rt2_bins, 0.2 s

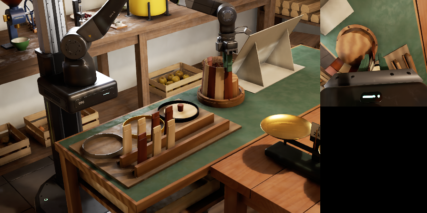R 576 409 173, 8 -2 -100, 90 -42 8, 27. Base. Camera 1838 -976 936, -70 56 -45, 64 77 -4

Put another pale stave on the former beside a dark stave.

0 131 116 144 128 128 130 192 128 128 128
